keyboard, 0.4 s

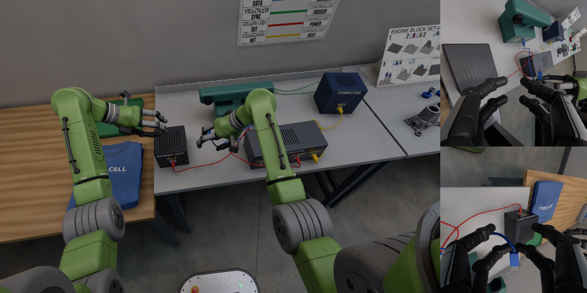R -36 603 443, -57 82 10, -81 -54 -21, 59, tips 18 -38 147, 18 38 147, -18 9 143, -18 -9 144. L -202 559 471, 67 69 27, 74 -66 -14, 20, tips 18 18 146, 18 -18 146, -18 -18 146, -18 18 146. Base. Head -6 55. Camera 1674, 0 82 58, 100 0 0

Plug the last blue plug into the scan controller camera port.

L> x1 B -43 17 2.1
